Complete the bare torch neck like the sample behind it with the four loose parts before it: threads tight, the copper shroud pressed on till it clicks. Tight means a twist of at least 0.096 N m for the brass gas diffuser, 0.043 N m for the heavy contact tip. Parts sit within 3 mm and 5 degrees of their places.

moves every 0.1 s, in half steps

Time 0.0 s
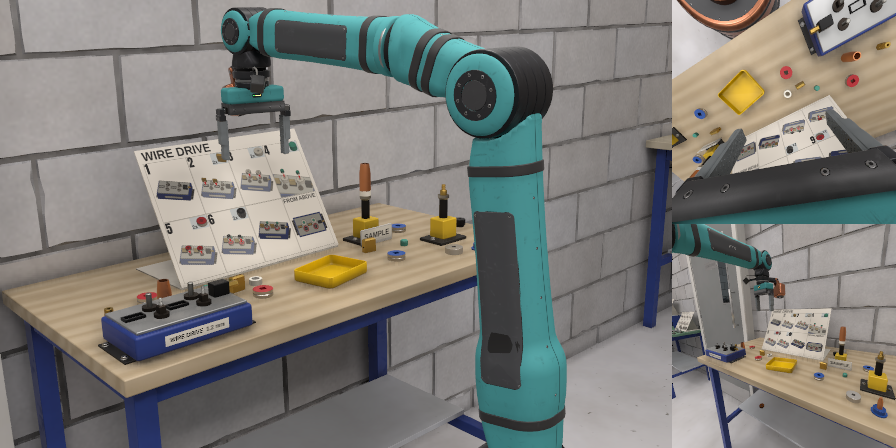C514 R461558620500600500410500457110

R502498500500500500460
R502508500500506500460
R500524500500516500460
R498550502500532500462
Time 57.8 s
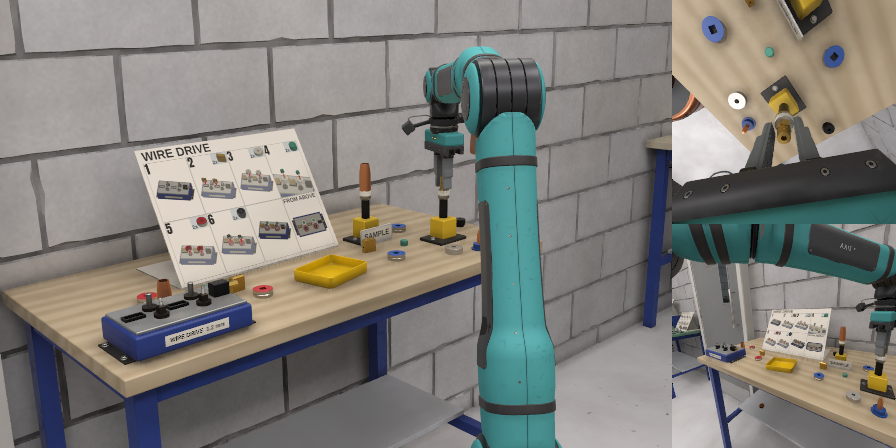C514 R562592694500600500469500595027

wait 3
R499478496502492500505
R499460496502486500500
R501438494502478500500
R506434489500474500500
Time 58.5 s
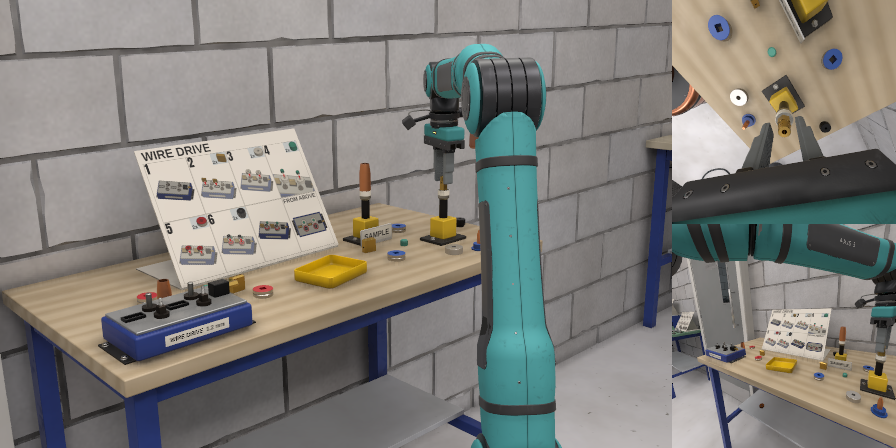C514 R562588694500600501463499593032

R519454477500470500500
R534482456500468500500
R552518433500460500500
R566542415500454500500
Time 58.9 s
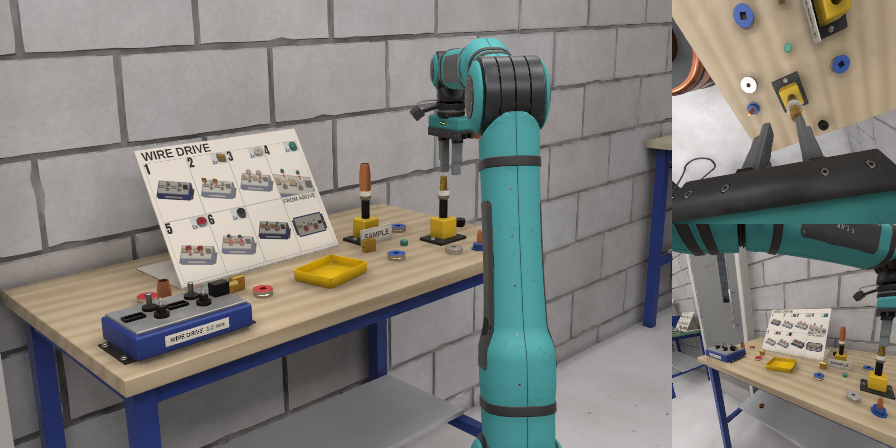C514 R567583689500600501448500585032

R571566410500450500500
R570584414500452500500
R552594433500464500500
R537596454
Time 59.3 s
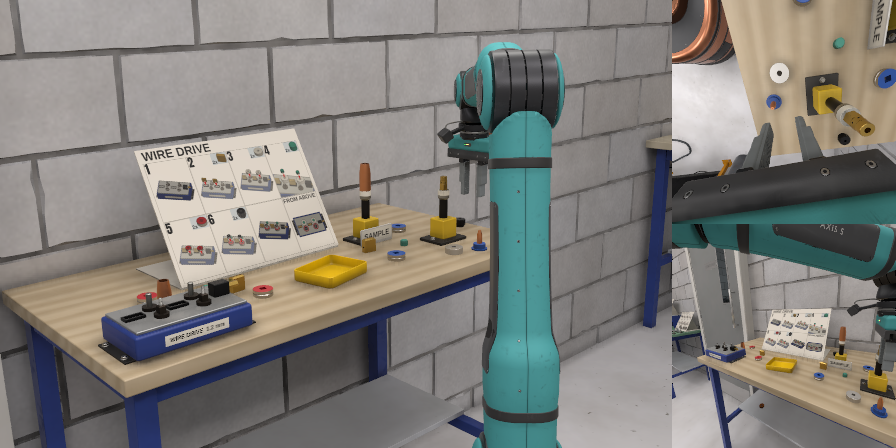C514 R578596676499600500428499569032

R520580473
R510564486
R503542493
R499526496
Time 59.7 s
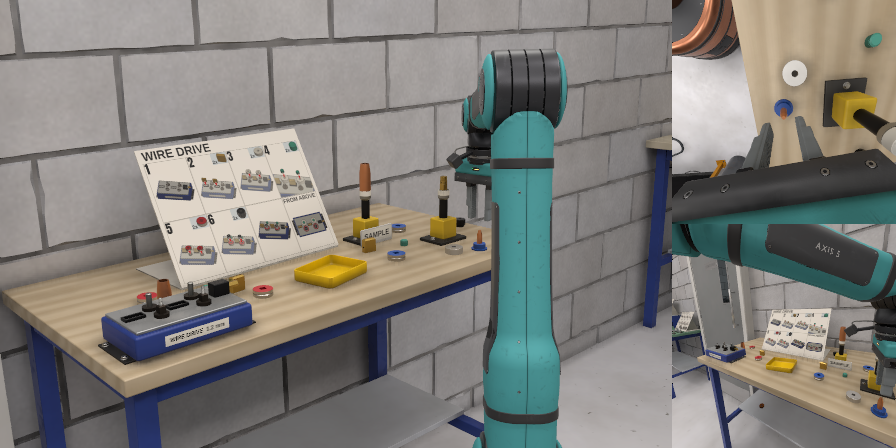C514 R580607673499600500425499566032

hold
hold
hold
hold
R500514498
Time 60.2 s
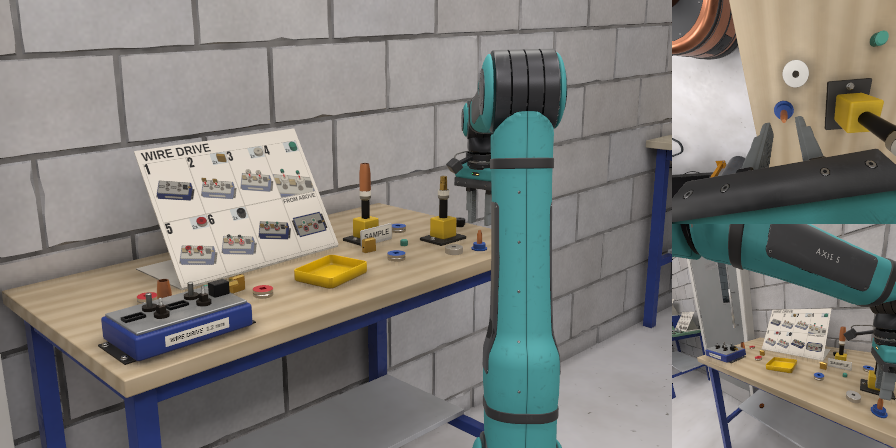C514 R580609673500600500425499567032

R500530498
R500548498
R498552498
R497544496
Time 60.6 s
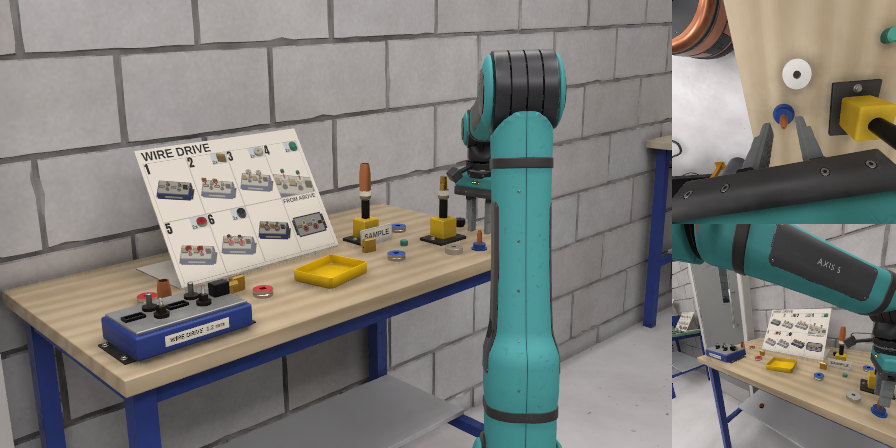C514 R580615673499600500425500567032

R498532498
R500518498
hold
hold
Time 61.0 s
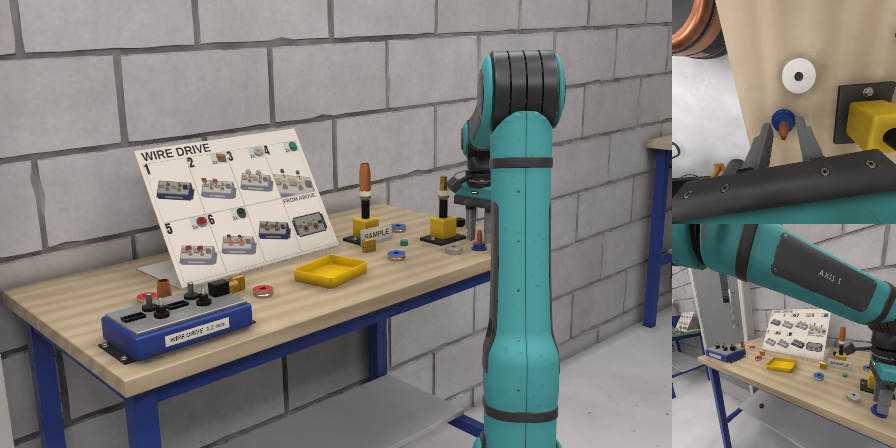C514 R580620673500600500425499567032

hold
R500496498500500500468
hold
hold
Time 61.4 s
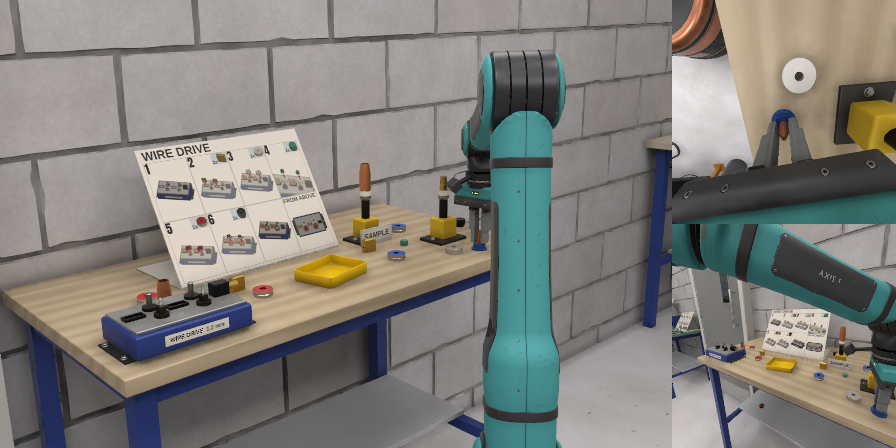C514 R580620673499600500425499567011

hold
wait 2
R499480496502482500500
R499462496502462500500
R499432496502434500500
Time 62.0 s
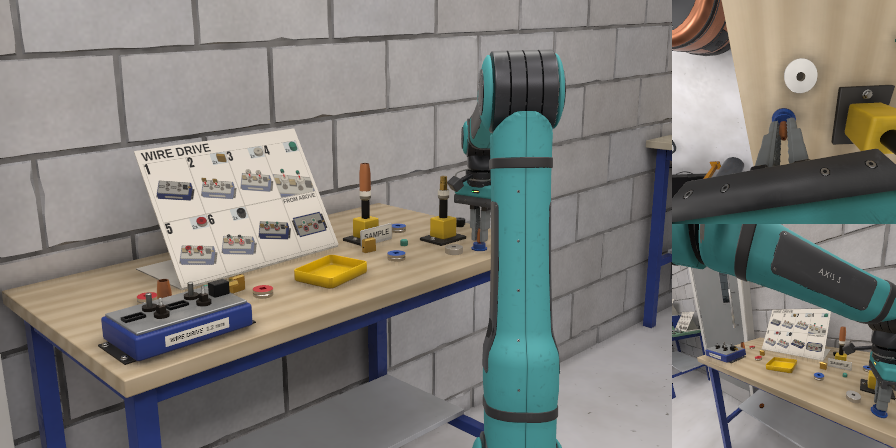C514 R580618673500600501421499561011

R498412498500412500500
R498396500500396500500
R496390501500386500500
R491388507500384500500
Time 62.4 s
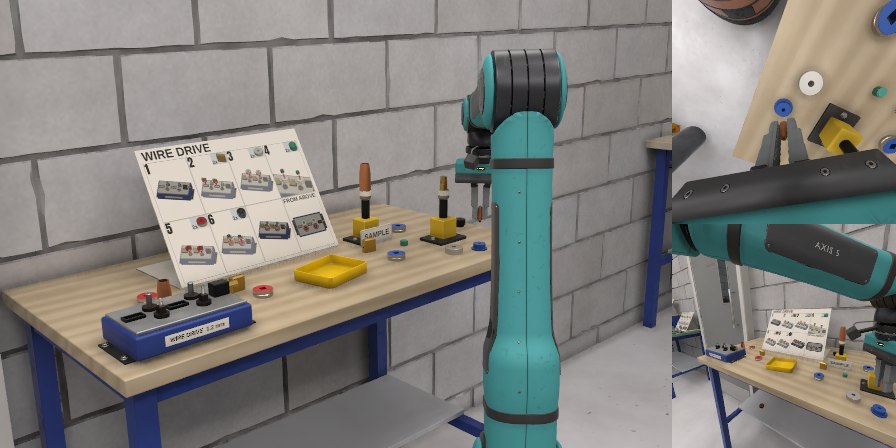C514 R580604673500600500401499514011

R484390515500382500500
R472396529500382500500
R464404540500382500500
R454418554500382500500
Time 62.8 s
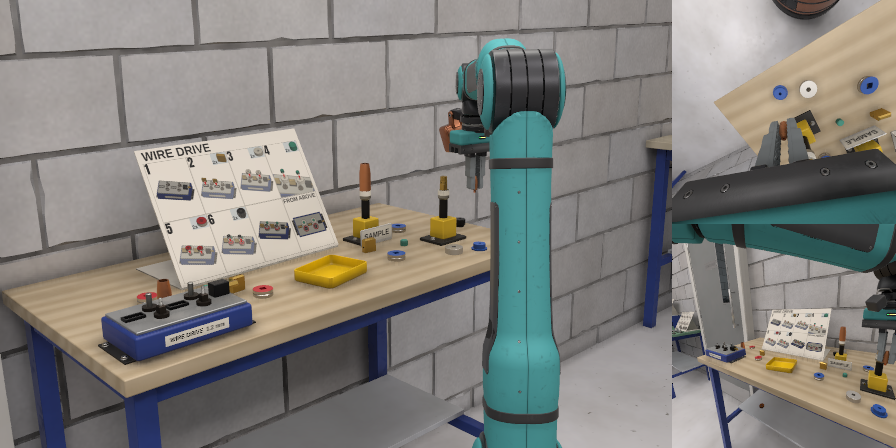C514 R577588677500600500412500452011

R445430563500384500500
R442440568500386500500
R442450568500392500500
R448468559500404500500
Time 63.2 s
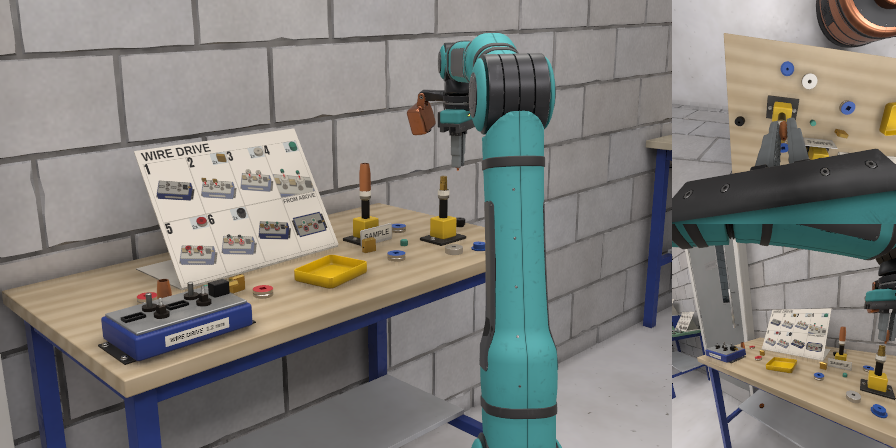C514 R568578688500600500457500410011

R457488547500420500500
R472510529500434502500
R484522515500448502500
R492524503500462500500
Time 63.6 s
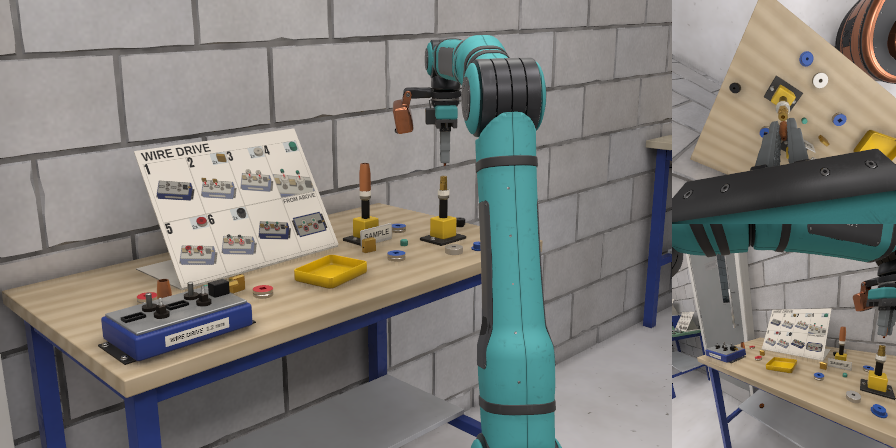C514 R563578694500600500496500400011

R498520500500476500500
R498510498500486500500
hold
hold
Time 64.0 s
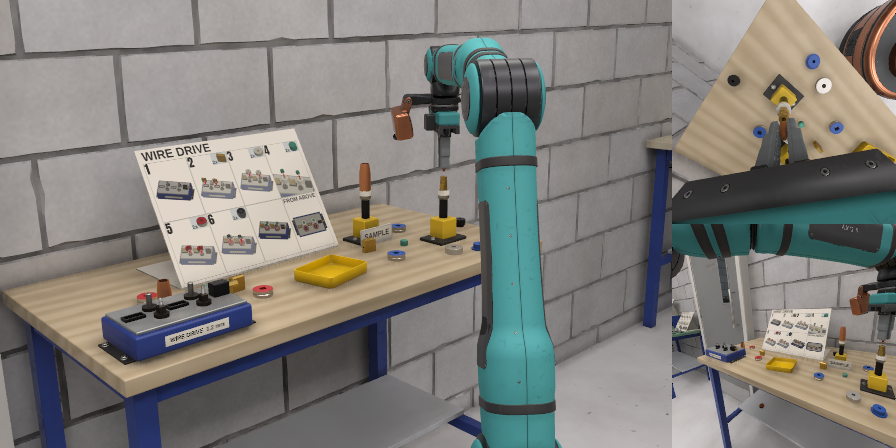C514 R563580694499600500507500400011

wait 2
R500498498
R500500498
R500502498
R500504498
